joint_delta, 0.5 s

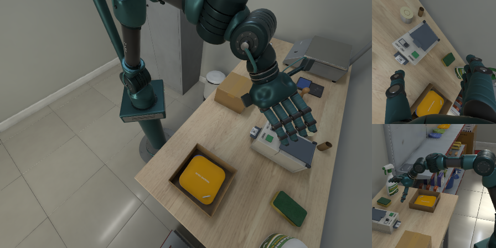R joints 45 17 90 -5 34 43, 518 -460 1154, 49 -39 -78, -1 -89 45, 126, tips 0 -76 144, 35 74 147, 12 74 147, -12 74 147, -35 74 147. Camera 219 -647 1484, 7 53 -85, 99 -13 0

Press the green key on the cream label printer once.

R501496502499505500500t500499499i500500500m500500500r500500500l500500500
